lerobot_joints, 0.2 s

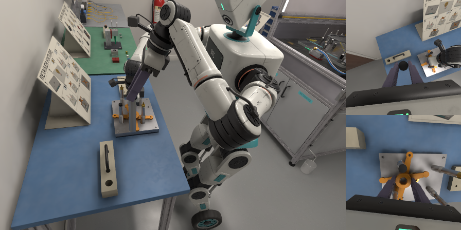R joints 87 7 -96 82 -94 88 74, 463 -3 57, 1 -9 -100, 2 -100 9, 53. L joints 107 51 -70 114 -88 103 59, 461 214 332, 41 -3 -91, -7 -100 0, 33. Torso joints 364. Base. Camera 446 761 709, -17 -75 -64, -99 13 11
{"right_j1.pos": 87.2, "right_j2.pos": 7.4, "right_j3.pos": -96.1, "right_j4.pos": 81.6, "right_j5.pos": -94.1, "right_j6.pos": 87.9, "right_j7.pos": 73.6, "right_grip.pos": 42, "left_j1.pos": 106.8, "left_j2.pos": 51.0, "left_j3.pos": -70.0, "left_j4.pos": 114.3, "left_j5.pos": -87.7, "left_j6.pos": 103.2, "left_j7.pos": 59.5, "left_grip.pos": 26, "t1.pos": 363.9, "forward.pos": 0.0, "left.pos": 0.0, "turn_left.pos": 0.0}

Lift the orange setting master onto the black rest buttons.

{"right_j1.pos": 88.1, "right_j2.pos": 12.2, "right_j3.pos": -93.6, "right_j4.pos": 85.7, "right_j5.pos": -92.4, "right_j6.pos": 87.3, "right_j7.pos": 74.5, "right_grip.pos": 34, "left_j1.pos": 107.0, "left_j2.pos": 51.0, "left_j3.pos": -69.9, "left_j4.pos": 114.4, "left_j5.pos": -87.6, "left_j6.pos": 103.4, "left_j7.pos": 59.6, "left_grip.pos": 0, "t1.pos": 364.2, "forward.pos": 0.0, "left.pos": 0.0, "turn_left.pos": 0.0}
